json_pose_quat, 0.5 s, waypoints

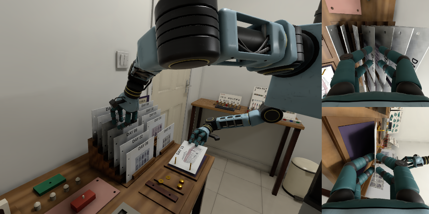R 376 117 57, -27 93 -25, -9 23 97, 1, tips 19 -8 131, 19 9 131, -19 8 131, -19 -9 131. L 452 479 207, 35 16 -92, 83 39 39, 12, tips 19 14 131, 19 -14 131, -19 -14 131, -19 13 131. Base. Camera -101 684 454, 78 -56 -28, -56 -83 8
{"right": {"position": [0.376, 0.117, 0.057], "rotation": [0.080, 0.121, -0.782, -0.607], "gripper": 0.001, "thumb": [0.019, -0.008, 0.131], "index": [0.019, 0.009, 0.131], "middle": [-0.019, 0.008, 0.131], "ring": [-0.019, -0.009, 0.131]}, "left": {"position": [0.452, 0.479, 0.207], "rotation": [0.107, 0.526, 0.827, 0.167], "gripper": 0.012, "thumb": [0.019, 0.014, 0.131], "index": [0.019, -0.014, 0.131], "middle": [-0.019, -0.014, 0.131], "ring": [-0.019, 0.013, 0.131]}, "base": [0.000, 0.000, 0.000]}

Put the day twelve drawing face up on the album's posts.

{"right": {"position": [0.376, 0.117, 0.038], "rotation": [0.074, 0.122, -0.849, -0.508], "gripper": 0.012, "thumb": [0.019, -0.014, 0.130], "index": [0.019, 0.014, 0.131], "middle": [-0.019, 0.015, 0.131], "ring": [-0.019, -0.013, 0.131]}, "left": {"position": [0.454, 0.481, 0.187], "rotation": [0.108, 0.526, 0.827, 0.167], "gripper": 0.002, "thumb": [0.019, 0.009, 0.131], "index": [0.019, -0.009, 0.131], "middle": [-0.019, -0.009, 0.131], "ring": [-0.019, 0.009, 0.131]}}
